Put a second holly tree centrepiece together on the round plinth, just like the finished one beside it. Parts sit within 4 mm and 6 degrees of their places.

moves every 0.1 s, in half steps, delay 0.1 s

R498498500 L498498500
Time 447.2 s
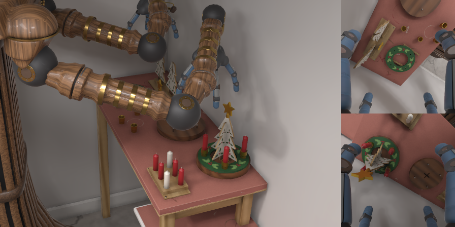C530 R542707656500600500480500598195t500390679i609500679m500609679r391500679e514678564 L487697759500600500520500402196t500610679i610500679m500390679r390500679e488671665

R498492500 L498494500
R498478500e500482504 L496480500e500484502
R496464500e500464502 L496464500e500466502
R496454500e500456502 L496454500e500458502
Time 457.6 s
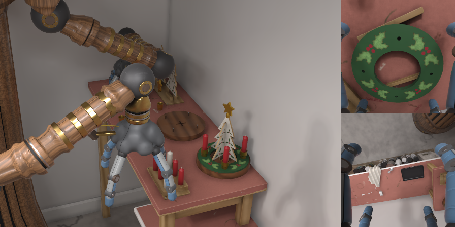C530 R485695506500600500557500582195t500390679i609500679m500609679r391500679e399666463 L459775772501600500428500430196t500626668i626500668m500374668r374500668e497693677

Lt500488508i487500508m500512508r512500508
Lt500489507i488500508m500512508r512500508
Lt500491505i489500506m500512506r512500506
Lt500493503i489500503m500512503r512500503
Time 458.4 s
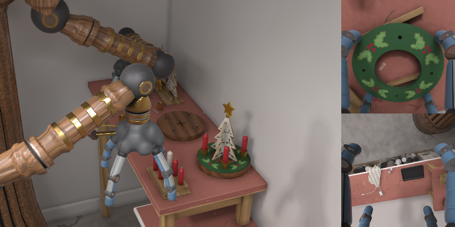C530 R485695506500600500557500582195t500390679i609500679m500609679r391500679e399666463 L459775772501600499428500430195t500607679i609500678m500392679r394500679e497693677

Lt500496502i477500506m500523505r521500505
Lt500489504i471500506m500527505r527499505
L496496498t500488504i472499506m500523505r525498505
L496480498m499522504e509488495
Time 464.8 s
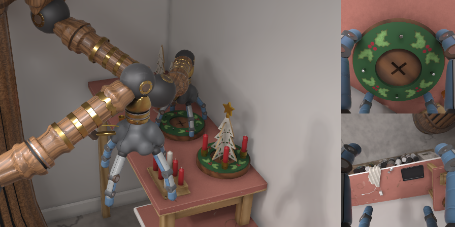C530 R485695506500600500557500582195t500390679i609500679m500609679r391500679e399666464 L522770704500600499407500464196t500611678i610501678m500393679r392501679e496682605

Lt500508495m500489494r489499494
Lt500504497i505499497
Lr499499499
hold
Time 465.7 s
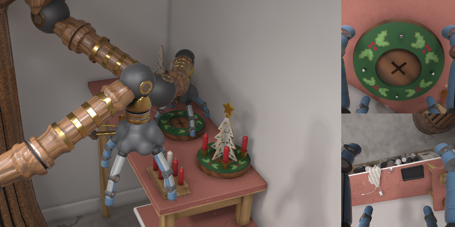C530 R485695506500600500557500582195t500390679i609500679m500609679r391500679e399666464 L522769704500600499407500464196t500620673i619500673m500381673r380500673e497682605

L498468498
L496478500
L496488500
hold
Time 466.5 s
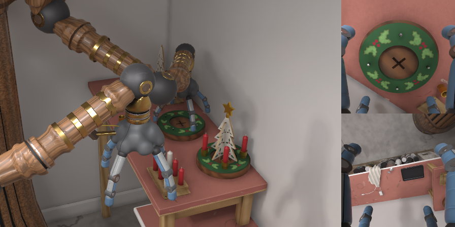C530 R485695506500600500557500582195t500390679i609500679m500609679r391500679e399666464 L522763704500600499407500464196t500620673i619500673m500381673r380500673e497680605

L498438500t500487505i488500505m500513505r511500505e511466493
L498412500t500490503i488500503m500512503r513500504e513456490
L496396498i490500501m500511501r512500501e513452490
L498388498t500498500i488500500m500512500r511500500e513448489
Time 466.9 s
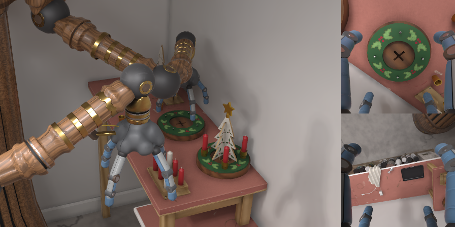C530 R485695506500600500557500582195t500390679i609500679m500609679r391500679e399666464 L522748704501600499407500464191t500605679i605500679m500395679r393500679e499673603

L496388500t500498500i488500500m500512500r512500500e515444494
L494390503t500495500i488500500m500512500r512500500e514446496
L487392506t500490500i488500500m500512500r513500500e514444502
L473394513500498500500t500490500i488500500m500512500r513500500
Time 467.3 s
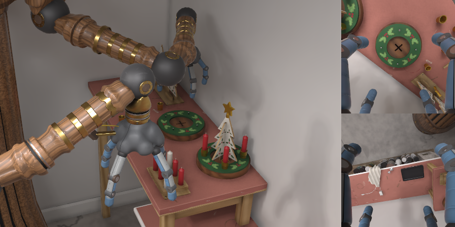C530 R485695506500600500557500582195t500390679i609500679m500609679r391500679e399666464 L521724704501600499407500464172t500601679i591500679m500410679r408500679e503661602

L455414525t500490499i488500500m500512500r513500500
L430462540t500491499i488500500m500512500r513500500
L419508553t500491500i488500500m500512500r513500500e517508546
L425534569t500490500i488500500m500512500r512500500
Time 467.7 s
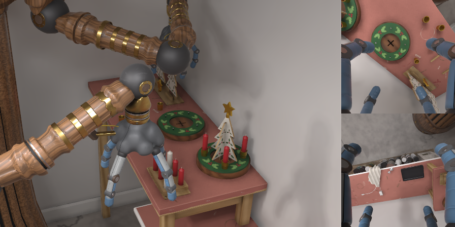C530 R485695506500600500557500582195t500390679i609500679m500609679r391500679e399666464 L510710710501600499407501463144t500588679i577500679m500424679r424500679e506653607

L440544579t500489500i488500500m500512500r512500500
L462548589500498502500t500489500i488500500m500512500r512500500
L478552591t500490500i488500500m500512500r512500500
L487566580t500489500i488500500m500512500r512500500e506534570
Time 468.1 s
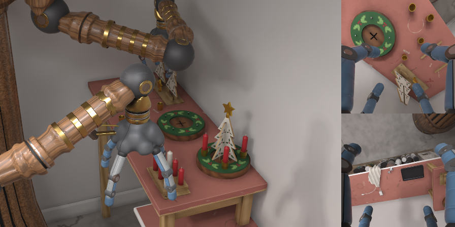C530 R485695506500600500557500582195t500390679i609500679m500609679r391500679e399666464 L499721729500600498407500463117t500575679i563500679m500438679r438500679e511659625

L493578563t500488500i488500500m500512500r512500500e499536548
L497592541t500488500i488500500m500512500r512500500e491548525
L498600520t500488500i488500500m500512500r512500500e485556508
L499598506t500488500i488500500m500512500r512500500e483554494
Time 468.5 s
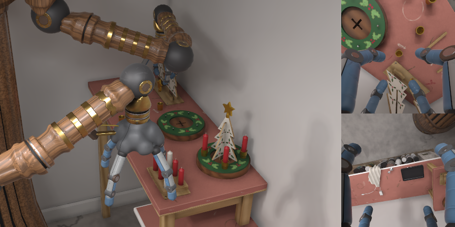C530 R485695506500600500557500582195t500390679i609500679m500609679r391500679e399666463 L498740741500600498407499463089t500560679i549500679m500452679r452500679e511667639

L498590498t500488500i488500500m500512500r512500500e485544488
L498574498t500488500i488500500m500511500r511500500
L498558500t500488500i495500500m500506500r505500500
L496542500t500488500i495500500m500504500r504500500
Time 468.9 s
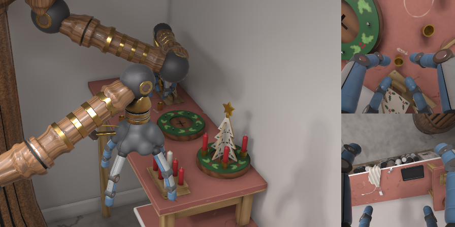C530 R485695506500600500557500582195t500390679i609500679m500609679r391500679e399666463 L498759742500600499407499463060t500545679i535500679m500465679r465500679e508677640

L498524498502500500500t500488500
L498508498t500498499i493500498m500507498r507500498
L498500498t500499500i499500500m500501500r501500500
Lt500498499i498500499m500502499r502500499
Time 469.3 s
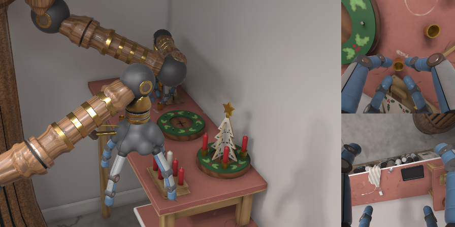C530 R485695506500600500557500582195t500390679i609500679m500609679r391500679e399666463 L498764741500600499407499463045t500535678i530500678m500470678r470500678e506681639

Lt500492498i493500497m500506497r506500497
L498506500t500500501i502500500m500498500r499500500
L498526502t500501500i501500500m500499500r500500501
L496538502t500501501i505500502m500495502r495500502e494514503
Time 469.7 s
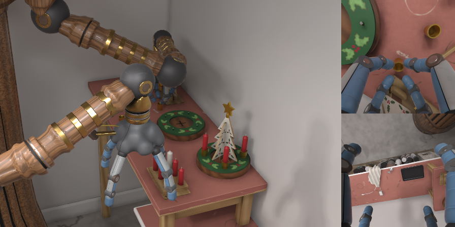C530 R485695506500600500557500582195t500390679i609500679m500609679r391500679e399666464 L498765742500600500407499463040t500532678i528500677m500472677r472500677e506682639

L496536502
L496526500
L496512498
hold
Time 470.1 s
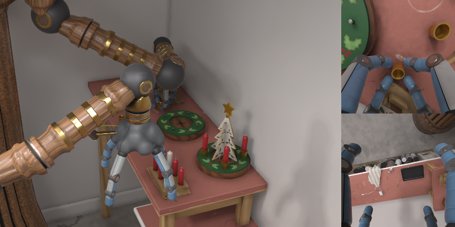C530 R485695506500600500557500582195t500390679i609500679m500609679r391500679e399666464 L498773742499600499407499463043t500531678i531500679m500469679r468500679e505685640

L498496500
hold
L498498500
hold
hold
L496498500
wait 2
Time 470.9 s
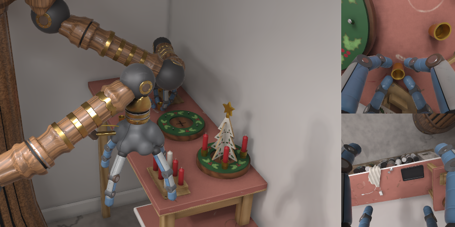C530 R485695506500600500557500582195t500390679i609500679m500609679r391500679e399666463 L498773742500600500407500463043t500531678i531500679m500469679r468500679e505685640

Lt500499500i499500500m500501500r501500500
Lt500494500i493500500m500507500r507500500
Lt500489500i488500500m500512500r511500500
Lt500489500i488500500m500512500r512500500
Lt500499500i498500499m500502499r502500499
Lt500497498i493500496m500507496r507500496
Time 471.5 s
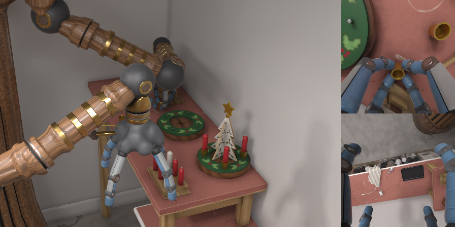C530 R485695506500600500557500582195t500390679i609500679m500609679r391500679e399666463 L498773742500600500407500463025t500522679i522500679m500477679r477500679e505685640

Lt500493496i488500493m500512493r511500494
Lt500490495i485499492m500515492r515500492
L498496500r514500493
L498478498
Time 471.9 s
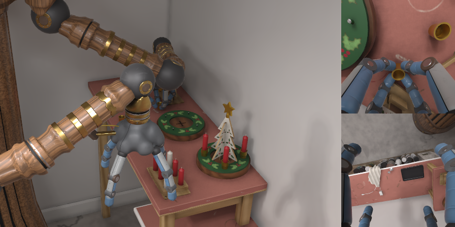C530 R485695506500600500557500582195t500390679i609500679m500609679r391500679e399666463 L498773742500600500407500463022t500521678i521501678m500479678r479500678e505685640

L500454496
L522442481e511468475
L550446462t500491495i485499492m500515492r515500492e513456456
L573456448t500490495i484499492
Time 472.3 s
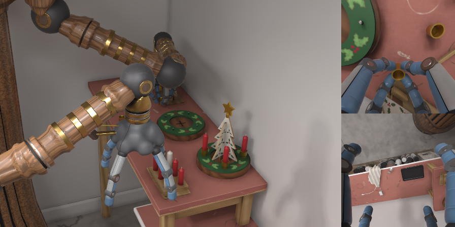C530 R485695506500600500557500582195t500390679i609500679m500609679r391500679e399666463 L500765741500600500407500463022t500521678i521501678m500479678r479500677e506681638

L582468441500500500500
L580476441e498474444
L572478446e499472452
L561480453e498478462
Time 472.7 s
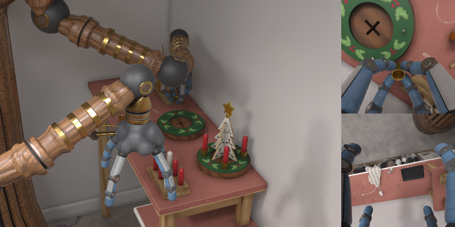C530 R485695506500600500557500582195t500390679i609500679m500609679r391500679e399665464 L518758728500600500407500463022t500521678i520501678m500479678r479500677e507674626

L548488462e497488470
L530504477e496498482
L509518491
L500516498
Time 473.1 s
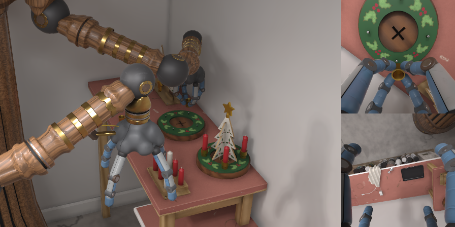C530 R485695506500600500557500582195t500390679i609500679m500609679r391500679e399666464 L529756720500600500407500463022t500521678i520501678m500479678r479500677e506671620

L498504500500500498500
hold
hold
hold
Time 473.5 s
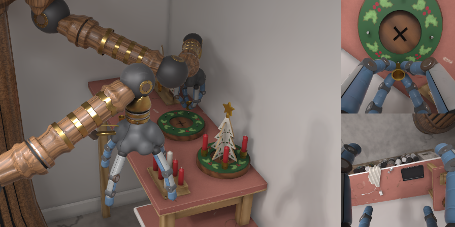C530 R485695506500600500557500582195t500390679i609500679m500609679r391500679e399666464 L530759720500600500407500463022t500521678i520501678m500479678r479500677e506672620

hold
L496502500
L496506500
L498508498
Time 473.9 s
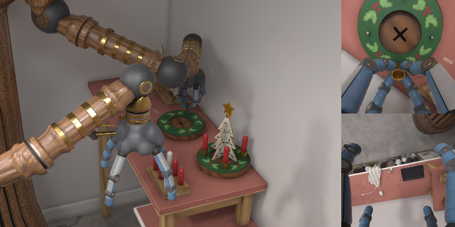C530 R485695506500600500557500582195t500390679i609500679m500609679r391500679e399666463 L530759720500600500407500463022t500521678i520501678m500479678r479500677e506672620

L498508498
L496508500
L496508500
L498506498
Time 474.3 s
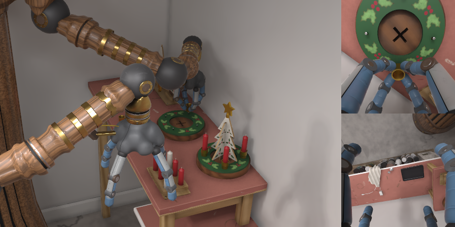C530 R485695506500600500557500582195t500390679i609500679m500609679r391500679e399666463 L530762720500600500407500463022t500521678i520501678m500479678r479500677e506674620

L498506498
L498506498
L498506498
L498506498
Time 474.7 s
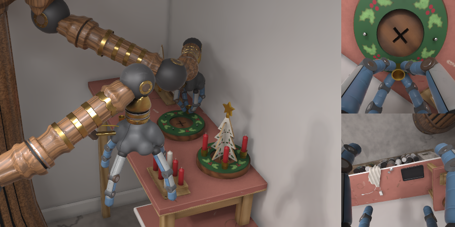C530 R485695506500600500557500582195t500390679i609500679m500609679r391500679e399666463 L530764720500600500407500463022t500521678i520501678m500479678r479500677e505675620

L496508500
L496508500
L498508500
hold
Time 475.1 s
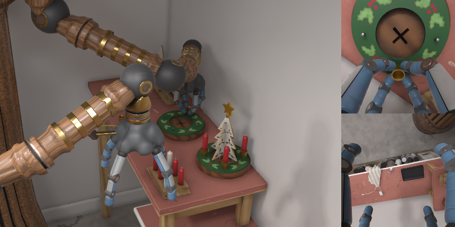C530 R485695506500600500557500582195t500390679i609500679m500609679r391500679e399666464 L530765720500600500407500463022t500520678i520500678m500479678r479500677e505676621

L498498500
hold
hold
L496498498
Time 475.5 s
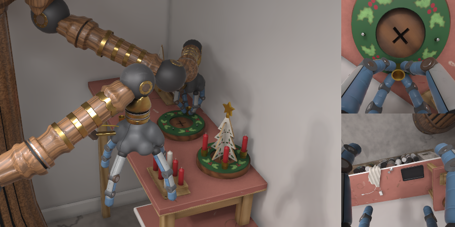C530 R485695506500600500557500582195t500390679i609500679m500609679r391500679e399666464 L530765720500600500407500463022t500520678i520500678m500479678r479500677e505676621

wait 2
Lt500493496i487499493m499513493r513501493
Lt500497498i494500497m500506497r506500497
Lt500501500i501500500m500499500r499500500
Lt500501500
Lt500502500i502500500m500499500r498500500
Lt500502500i502500500m500498500r498500500
Lt500505500i505500500m500496500r496500500
Lt500507501i508500501m500491500r492500501
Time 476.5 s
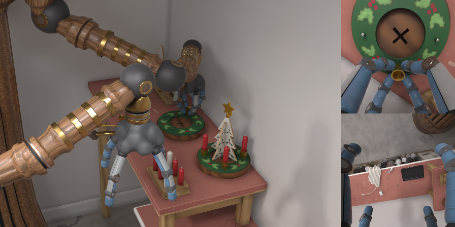C530 R485695506500600500557500582195t500390679i609500679m500609679r391500679e399666464 L530765720500600500407500463027t500523678i523500678m500477678r476499678e505676621

Lt500507501m500493501r494501501
Li505500501r495501501
Li503500500
L498480500t500501500
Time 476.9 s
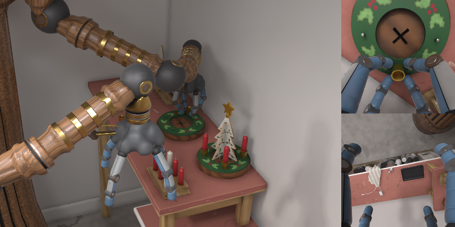C530 R485695506500600500557500582195t500390679i609500679m500609679r391500679e399666464 L530765720500600500407500463042t500530679i530500679m500469679r470500679e505676621

L496458500
L476448503
L450452506e503484492
L425470510e502492496
